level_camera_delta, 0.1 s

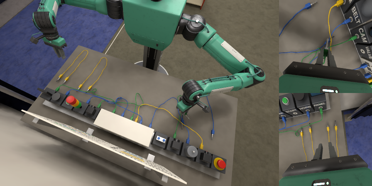R -471 627 523, -9 97 -24, -93 1 37, 21. L 275 710 195, 14 96 -23, -84 -1 -54, 14. Base. Camera 819, 2 91 40, 100 -2 0

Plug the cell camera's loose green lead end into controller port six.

R500500500 L444501509500520500486 B500500500
